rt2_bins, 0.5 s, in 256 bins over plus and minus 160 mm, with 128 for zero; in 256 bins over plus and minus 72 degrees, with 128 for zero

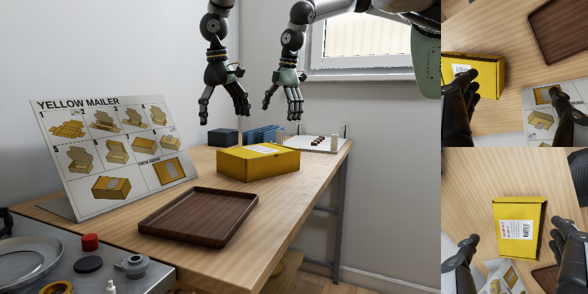R 547 3 1048, 18 -1 -98, -97 14 -18, 118, tips 0 -69 145, 23 67 147, 0 67 146, -23 67 147. L 549 278 1053, -2 -13 -99, 19 97 -13, 118, tips 0 68 145, 23 -67 147, 0 -67 147, -23 -67 147. Base. Camera -53 911 1138, 68 -70 -20, -72 -70 -1

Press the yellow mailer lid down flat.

0 109 98 149 128 128 128 16 128 128 128 128 128 128 128 128 128 128 128 128 121 134 135 128 128 128 15 128 128 128 128 127 128 128 128 128 128 128 128 128 128 128
